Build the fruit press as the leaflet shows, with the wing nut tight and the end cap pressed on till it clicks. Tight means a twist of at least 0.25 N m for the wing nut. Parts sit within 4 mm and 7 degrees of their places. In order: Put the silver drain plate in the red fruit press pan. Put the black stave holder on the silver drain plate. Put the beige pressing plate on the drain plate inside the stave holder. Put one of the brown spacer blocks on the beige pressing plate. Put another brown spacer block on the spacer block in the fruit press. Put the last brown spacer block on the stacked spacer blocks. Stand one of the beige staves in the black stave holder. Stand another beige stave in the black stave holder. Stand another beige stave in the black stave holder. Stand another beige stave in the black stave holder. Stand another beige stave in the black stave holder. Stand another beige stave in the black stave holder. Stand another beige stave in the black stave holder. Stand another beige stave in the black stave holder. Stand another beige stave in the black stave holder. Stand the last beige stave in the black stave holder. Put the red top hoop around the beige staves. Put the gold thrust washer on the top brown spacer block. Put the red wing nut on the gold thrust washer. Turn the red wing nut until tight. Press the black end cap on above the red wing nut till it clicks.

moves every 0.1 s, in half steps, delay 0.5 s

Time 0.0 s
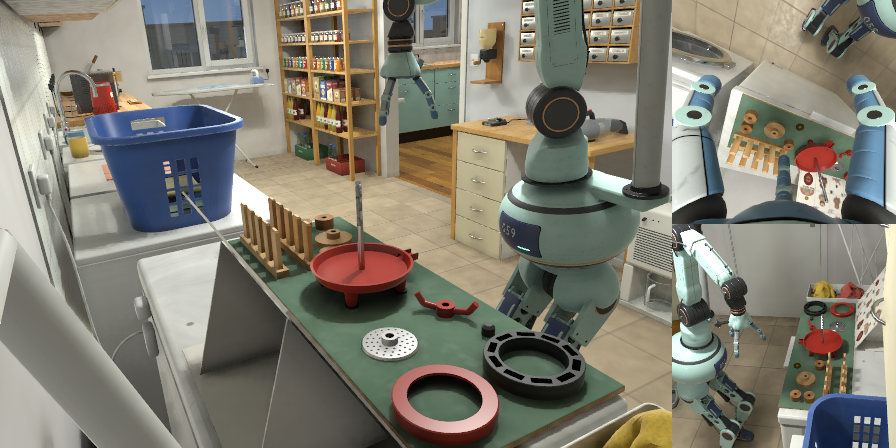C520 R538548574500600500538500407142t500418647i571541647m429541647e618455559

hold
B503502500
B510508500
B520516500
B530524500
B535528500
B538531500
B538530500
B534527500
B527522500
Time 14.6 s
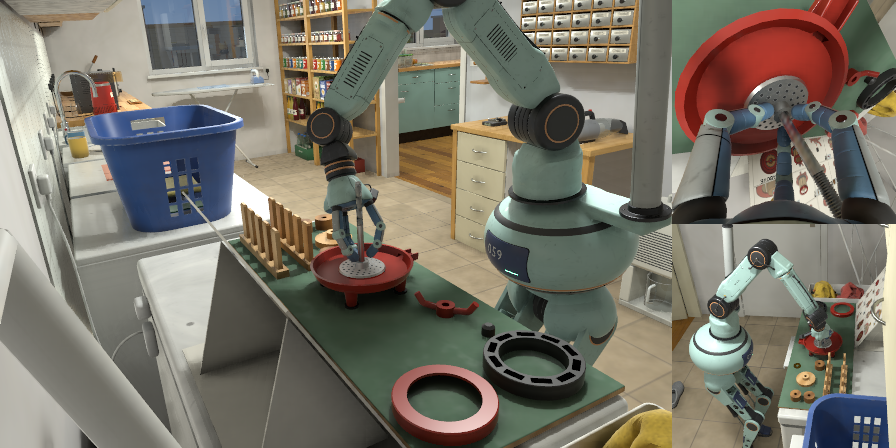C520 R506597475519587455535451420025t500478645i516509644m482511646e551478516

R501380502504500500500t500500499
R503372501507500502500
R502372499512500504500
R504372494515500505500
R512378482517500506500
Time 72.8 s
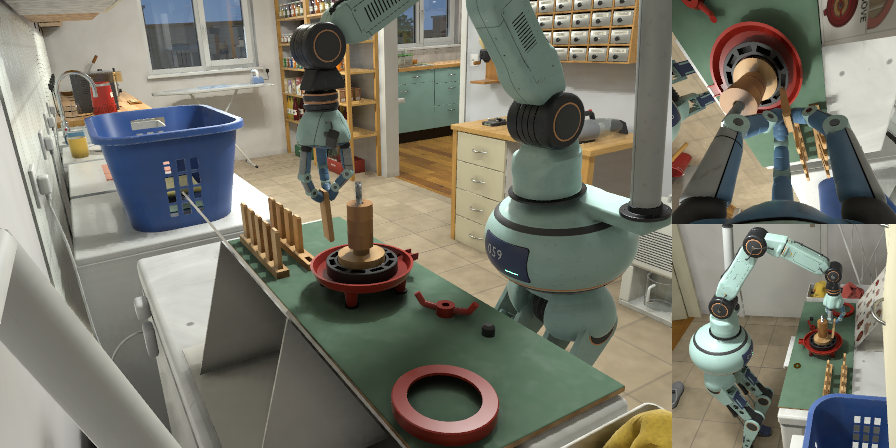C520 R493565469500600500404500530003t500493645i510511646m493500642e564470508

R500500500
hold
hold
hold
hold
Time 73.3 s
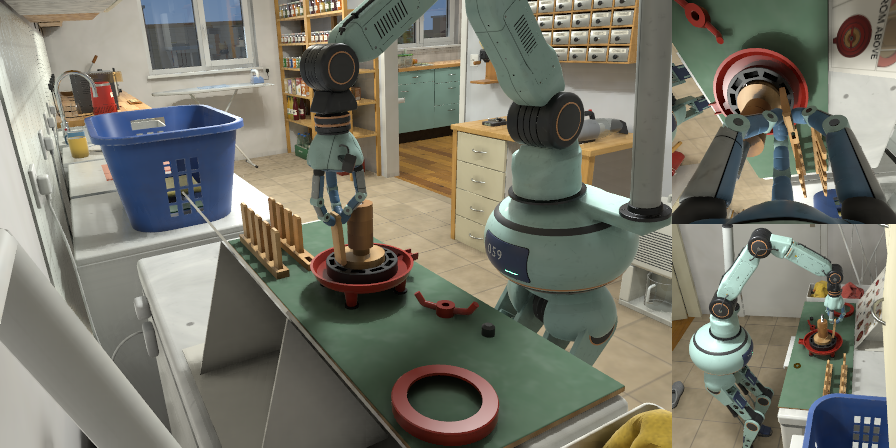C520 R497574463500600500403500526003t500493645i510511646m493500642e563472504

R501500502498494501500
R501502504494484502500
R502504506490478502500
R503502507490474502500
R500502506490474502500
R500504506490476502500
R500504504493482503500
R501506502496490501500
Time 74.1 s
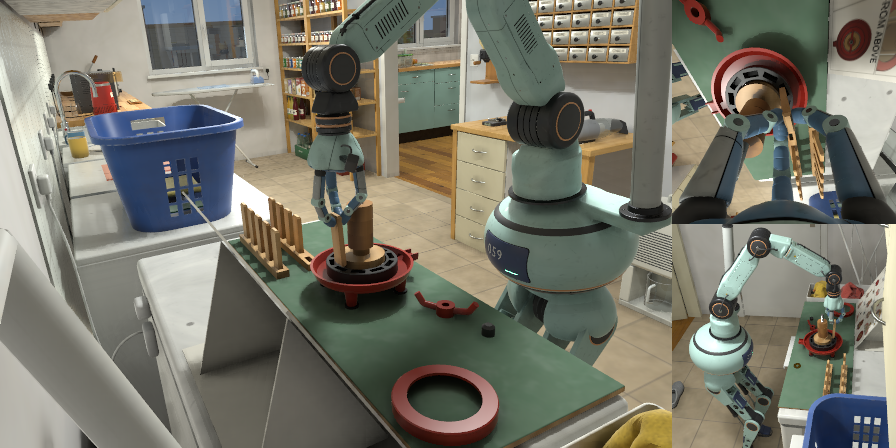C520 R497575463499600498402500521003t500493645i510511646m493500642e563472505

R501510502
R500512500
R500512500
R500510500
R500512500
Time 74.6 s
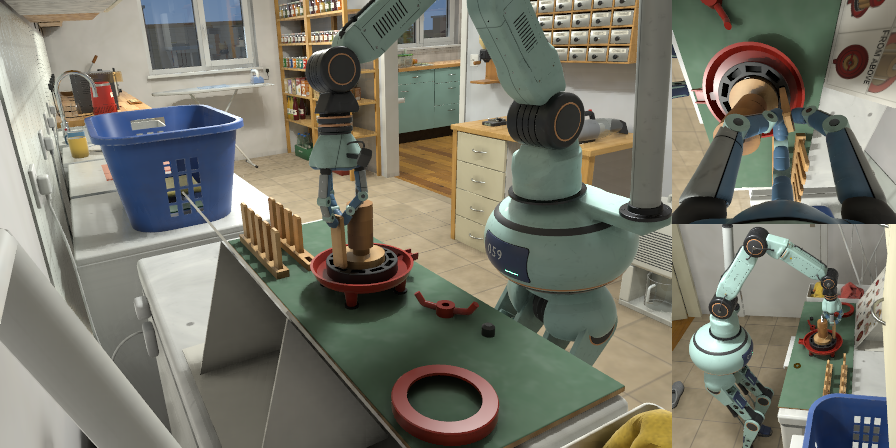C520 R497575465499599489400499500003t500493645i510511646m493500642e564470508

R500512500
R500510500
R501506502t500521486
R501504502i475476477
hold
